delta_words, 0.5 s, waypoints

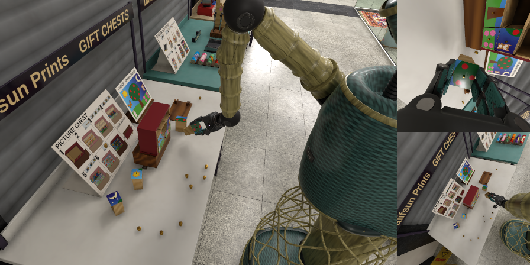R 40 853 1009, -58 67 46, -49 -74 46, 45. Base. Camera 987, 3 66 75, 100 -5 0

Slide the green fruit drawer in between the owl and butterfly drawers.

R left 38 up 18 near 66 tipaway 16 ccw 18 tipleft 24 close 9 B500500500
